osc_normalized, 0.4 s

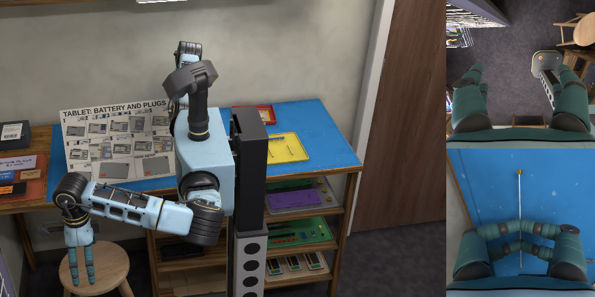R 38 -703 850, 0 0 -100, -5 100 0, 0, tips 19 -5 108, 19 4 108, -19 4 108, -19 -4 108. L 387 409 1190, 0 0 -100, 0 -100 0, 112, tips 19 66 131, 19 -66 131, -19 -66 131, -19 66 131. Base. Camera 207 1409 2227, -13 -80 -59, -99 16 1

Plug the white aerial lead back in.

[0.000, 0.001, -0.016, 0.000, 0.000, 0.000, 1.00, 0.000, 0.000, 0.000, 0.000, 0.000, 0.000, 0.000, 0.000, 0.000, 0.000, 0.000, 0.000, 0.000, 0.000, 0.000, 0.000, 0.000, 0.000, -1.00, 0.000, 0.000, 0.000, 0.000, 0.000, 0.000, 0.000, 0.000, 0.000, 0.000, 0.000, 0.000, 0.000, 0.000, 0.000]
